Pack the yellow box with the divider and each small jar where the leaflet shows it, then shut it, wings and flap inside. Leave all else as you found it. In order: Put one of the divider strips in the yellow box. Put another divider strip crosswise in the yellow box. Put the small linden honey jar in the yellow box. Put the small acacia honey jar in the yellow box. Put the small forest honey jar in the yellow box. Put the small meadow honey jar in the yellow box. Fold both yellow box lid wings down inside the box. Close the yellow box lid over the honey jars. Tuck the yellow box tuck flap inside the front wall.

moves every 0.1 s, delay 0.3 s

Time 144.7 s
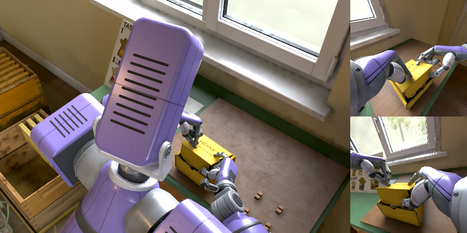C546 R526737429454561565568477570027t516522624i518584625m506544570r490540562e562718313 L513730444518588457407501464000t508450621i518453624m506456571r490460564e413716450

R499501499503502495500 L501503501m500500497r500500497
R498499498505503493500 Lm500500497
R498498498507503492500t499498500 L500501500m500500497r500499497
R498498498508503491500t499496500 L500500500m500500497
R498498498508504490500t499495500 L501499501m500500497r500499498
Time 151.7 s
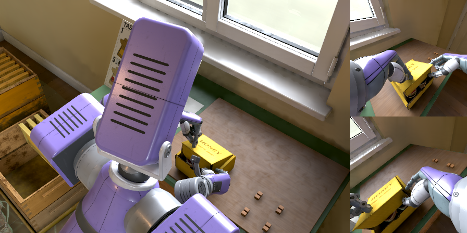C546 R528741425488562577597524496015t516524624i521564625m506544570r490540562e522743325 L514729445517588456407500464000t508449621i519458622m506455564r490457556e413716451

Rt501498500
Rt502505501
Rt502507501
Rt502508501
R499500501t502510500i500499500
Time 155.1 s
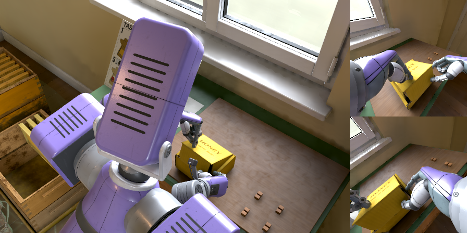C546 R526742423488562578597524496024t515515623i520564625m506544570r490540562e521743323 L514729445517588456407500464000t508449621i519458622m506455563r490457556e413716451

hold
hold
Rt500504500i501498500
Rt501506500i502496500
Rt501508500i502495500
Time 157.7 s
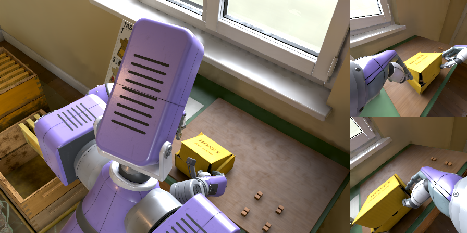C546 R525742424488562578597524496017t514522624i521564626m506544570r490540562e520744324 L500735457517588456407500464000t508449621i519458622m506455563r490457556e401712446

L502517498
L504514496
L503508497
L501503499
hold
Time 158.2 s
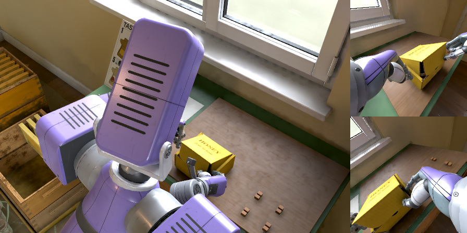C546 R525742424488562578597524496017t514522624i521564626m506544570r490540562e520744324 L501746456517588456407500464000t508449621i519458622m506455563r490457556e401716443

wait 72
L501501499
L502501498
L502501498
L502501498
R498500502 Lt508488495
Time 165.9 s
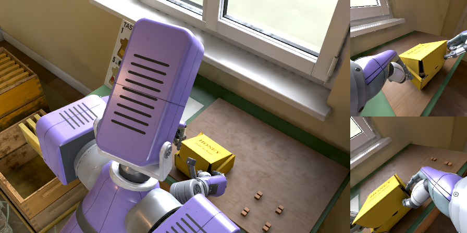C546 R525742424488562578597524496017t514521624i521564626m506544570r490540562e520744324 L502747455517588456407500464000t508449621i519458622m506455563r490457556e402717443

R497500503
L501500498
hold
hold
L499499499
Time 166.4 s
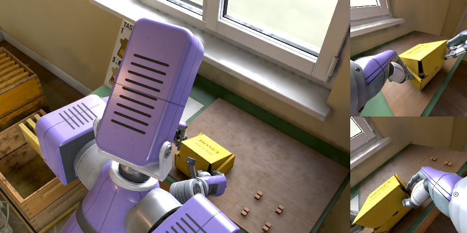C546 R525742424489562578597524495017t514522624i520564626m506544570r490540562e520744324 L502747455517588457407500464000t508449621i519459622m506455563r490457556e402717443

R499501502 L498497500
R499501501 L498493501
L498489501
R499500501t501498500i501499500 L500489499
Rt500495499 L502490497
Rt500492499i501499499 L504494496
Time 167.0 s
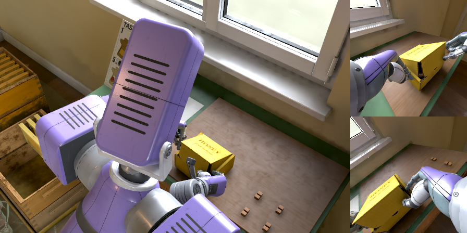C546 R525742424488562578597524496017t514522624i520564626m506544570r490540562e520744324 L501744455517588456407500464000t508449621i519459622m506455563r490457556e401715444

Rt500491499i501498499 L505498496
R500500501t501494500 L505501496
Rt502502501i500496499 L503501497
L502500498
hold
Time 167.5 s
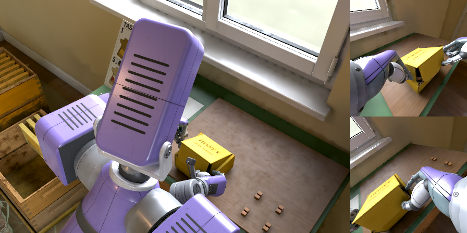C546 R525742424488562577597524496027t513512623i522565625m506544570r490540562e520744324 L503741453517588456407500464000t508449621i519459622m506455563r490457556e403716445

L502500498
hold
Rt501506499i499498500
Rt502510499i498497500
Rt502509499i499497500 L500499499
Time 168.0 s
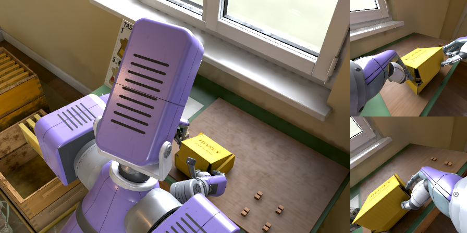C546 R525742424488562577597524496025t514514624i522565625m506544570r490540562e520744324 L504742453517588457407500464000t508449621i519460621m506455563r490457556e403716445

R500500501t500501500i500499499 L497496502
R501500501t499494501i501501500e503498502 L494491505
R501499501t499493501i501502500 L494485506t508488495
R501498501t499493500i501503500 L496480504
R501498501t500495500i501503500 L499476501
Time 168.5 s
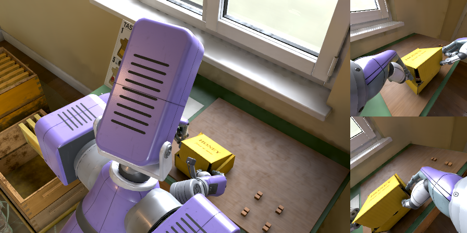C546 R525742424488562578597524496021t515518624i521565625m506544570r490540562e520744324 L503740454517588456407500464000t508449621i519459622m506455563r490457556e402715445

R502498501 L502475499
Rt501498500 L507479494
R501499501 L513485490
R500499502 L518491487
R500499503 L520497486
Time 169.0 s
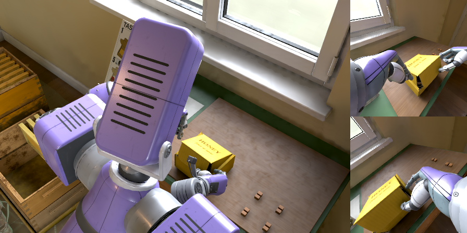C546 R525741424488562577597524496031t513510624i522568626m506544570r490540562e521744325 L503728454517588456407500464000t508449621i519459622m506455563r490457556e403710450

R500499503 L520500485
R500499503t502501500 L519501486
R499499503 L514505488
L509508490
R499500502t502501500 L504506494
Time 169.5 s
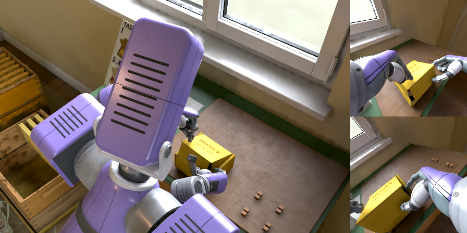C546 R525740425488562577597524496032t513509624i522569626m506544570r490540562e521744326 L513726446517588456407500464000t508449621i519459622m506455563r490457556e413713453

Ri501500500
hold
hold
Rt501501500
R501500501
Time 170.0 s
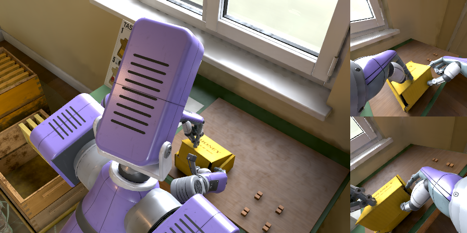C546 R525740426488562577597524496032t515510624i523569626m506544570r490540562e521744327 L515728444517588456407500464000t508449621i519459622m506455563r490457556e415716452

R503500500
R506500499
R507500499t501502500
R506501500t501503500
R504501500i499500500
R502500500t500504500
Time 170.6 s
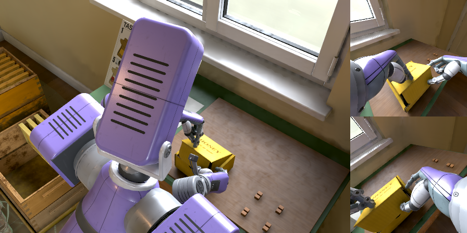C546 R527740425488562578597524496033t515508624i523569626m506544570r490540562e522743326 L515728444517588456407500464000t508449621i519459622m506455563r490457556e415716452

hold
Rt500505501
L500501499
L500503499
L500504499
R501501501t501504500 L499505499
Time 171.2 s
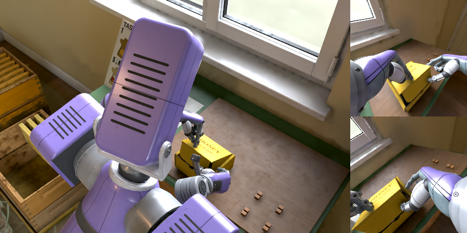C546 R528740425488562577597524496032t514509624i522569626m506544570r490540562e522743326 L515728444517588456407500464000t508449621i519459622m506455563r490457556e415716452

L499505499e500504496
R501500501t502503499 L499505499
L500505499
L500505499
Rt503502500
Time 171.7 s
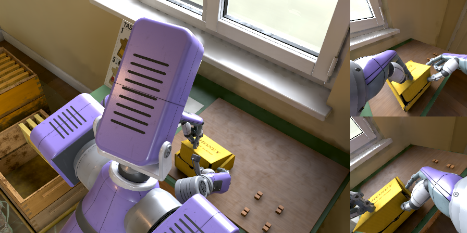C546 R528740425488562577597524496031t513511625i522569626m506544570r490540562e522743326 L515729443518588456407501464000t509449621i519460622m506455563r490457556e414717451

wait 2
Rt503502500 L499506499
L499507499
L498508499
L498510498
Rt503501500
hold
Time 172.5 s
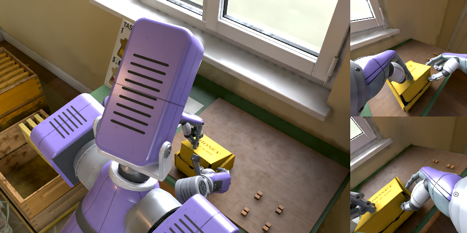C546 R528740425488562577597524496031t514511624i522569626m506544570r490540562e522743326 L515730443518588456407501463000t509449621i519460621m506455563r490457556e414717450

hold
R498499494500498500500t503497500i499510500m500500501r500500501 L498505499
R496499488500496499500t504490500i497517500m500500503r500500502e507497484 L498501499
R494499487501492497500t501485500i496522500r500500503 L500497500
R492500490502488496500t498483500i495521500m500500503 L501493502
R492501491502486495500t498485499i497517499r500500502 L503490503
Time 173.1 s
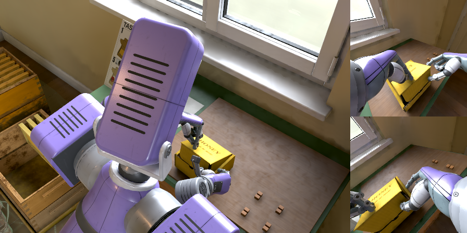C546 R527740423486562577597523499038t517508624i521577626m506544571r490540563e523743323 L515730443518588456407501464000t509449621i519459622m506455563r490457556e414717450

R493500492502486495500i497514498 L504489505
R495500493503485495500 L506490506
R495501494503484495500e524487479 L507491507
R496501495502485495500 L508492507
R496502496502485495500 L508493508
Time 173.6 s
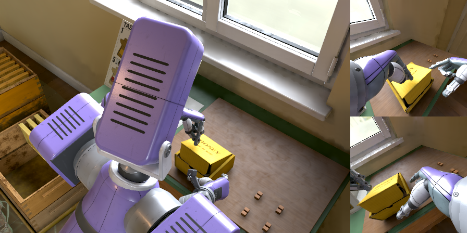C546 R523740418473561575596514523071t516488623i516604624m506544574r490540566e532739310 L516725445517588456407500464000t509449621i519459622m506455563r490457556e417715453

R497502497503486495500t499500500 L507493507
R499502498502487495500 L507494507
R500502499502488496500 L506495506
R501503500502489497500e519486494 L506496506
R500502500501494498500
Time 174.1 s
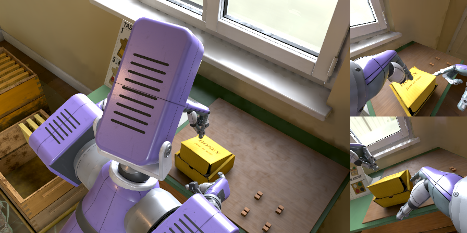C546 R521741416460561568588503548072t515487623i515605624m506544574r490540566e542732303 L520721449517588456407500464000t509449621i519459622m506455563r490457556e423714456

hold
hold
hold
hold
hold
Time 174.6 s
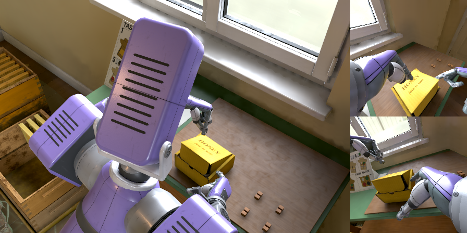C546 R521741416456562565582500557072t515488623i515605624m506544574r490540566e547729301 L522720450517588456407500464000t509449621i519459622m506455563r490457556e425714456

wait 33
R497500503
R494500505
R494500505
R496500504
R498500503
R498500502
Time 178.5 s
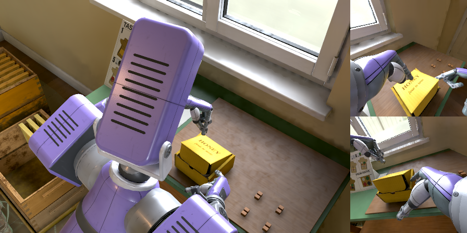C546 R519741417456562565582500557072t515488623i515605624m506544574r490540566e546730303 L522720450517588456407500464000t509449621i519459622m506455563r490457556e425714456

R499499502500499500500
R499497501
R500495501
R501494501i502499500
R501494501
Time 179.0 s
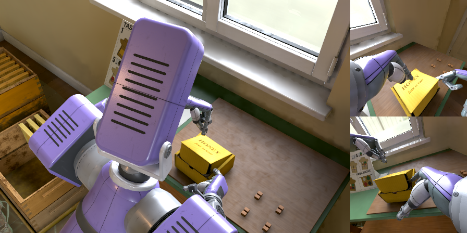C546 R518741418456562565582500557072t515488623i514606623m506544574r490540566e545731304 L522720450517588456407500464000t509449621i519459622m506455563r490457556e425714456

R500495501i503499501
R500497501
hold
hold
hold
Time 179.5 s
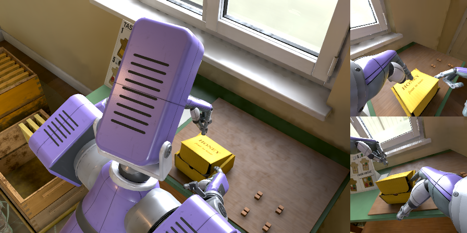C546 R519739418455562565582500557072t515488623i515606623m506544574r490540566e546731305 L522720450517588456407500464000t509449621i519459622m506455563r490457556e425714456

R499500501
R498500502
hold
R498499502
Ri503499500
R499497501
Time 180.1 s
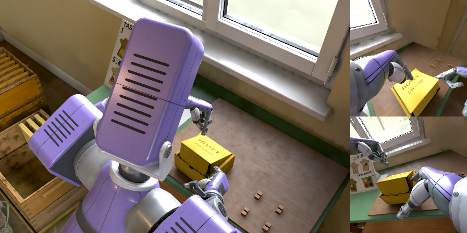C546 R518738419456562565582500557072t515488623i515606624m506544574r490540566e546731306 L522720450517588456407500464000t509449621i519459622m506455563r490457556e425714456

R500496501
R500496502
R500496502i502498501
Ri501497501
R499498501i501495502
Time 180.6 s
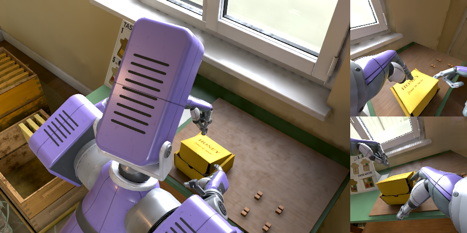C546 R519737419455562565582500557072t515488623i516605623m506544574r490540566e547731307 L522720450517588456407500464000t509449621i519459622m506455563r490457556e425714456

Ri501494502
R499499501i502493502
Ri502493502
Ri502494502
Ri501494502
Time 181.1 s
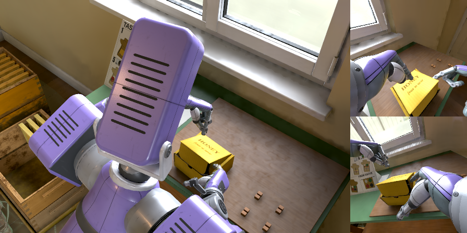C546 R519736419455562565582500557070t515488623i515602625m506544574r490540566e547731307 L522720450517588456407500464000t509449621i519459622m506455563r490457556e425714456

hold
Ri501495501
hold
hold
Ri501497501
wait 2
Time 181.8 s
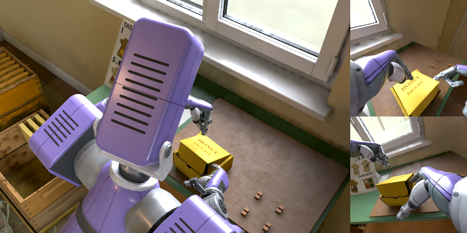C546 R519736419456562565582500557068t515488623i516598626m506544574r490540566e547731307 L522720450517588456407500464000t509449621i519459622m506455563r490457556e425714456

hold
Ri501498500
Ri501499500
hold
Ri501499500
hold
hold
Ri501498501
Ri501497501
hold
hold
Ri501497501
hold
hold
Ri501497501
hold
hold
Ri501498500
Ri501499500
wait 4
